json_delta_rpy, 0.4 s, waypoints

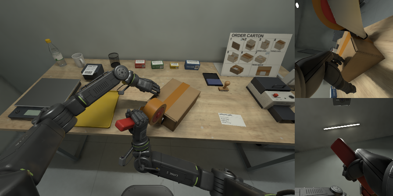R 363 75 1124, 73 58 36, -2 -51 86, 0, tips 9 45 90, 20 29 69, 3 27 68, -7 20 68, -17 33 84. L 577 -17 990, 39 -35 -85, 43 89 -17, 72, tips 13 3 104, 18 -82 105, 3 -81 105, -11 -82 103, -23 -83 89. Base. Head 0 49. Camera 129 2 1453, 66 0 -75, 0 -100 0

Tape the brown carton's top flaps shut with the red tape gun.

{"right": {"position": {"x": 2.4, "y": -0.7, "z": -0.4}, "rotation": {"roll": -0.7, "pitch": -0.3, "yaw": 0.0}, "thumb": {"thumb_x": -2.1, "thumb_y": 21.4, "thumb_z": -19.1}, "index": {"index_x": 0.2, "index_y": -2.6, "index_z": -6.2}, "middle": {"middle_x": 1.6, "middle_y": -4.4, "middle_z": -1.4}, "ring": {"ring_x": 1.0, "ring_y": -1.3, "ring_z": -5.1}, "little": {"little_x": 0.7, "little_y": 0.3, "little_z": -0.1}}, "left": {"position": {"x": 1.5, "y": -0.5, "z": -7.8}, "rotation": {"roll": 1.5, "pitch": -0.4, "yaw": 0.2}, "grip": 0.71, "thumb": {"thumb_x": 0.2, "thumb_y": -0.3, "thumb_z": 0.0}, "index": {"index_x": 2.8, "index_y": 9.2, "index_z": 0.9}, "middle": {"middle_x": 0.0, "middle_y": 0.6, "middle_z": 0.0}, "ring": {"ring_x": 0.0, "ring_y": 0.5, "ring_z": 0.0}, "little": {"little_x": 0.1, "little_y": -0.2, "little_z": 0.1}}, "base": {"forward": -0.1, "left": -0.4, "turn_left": 0.0}, "head": {"pan": -1.0, "tilt": 0.0}}
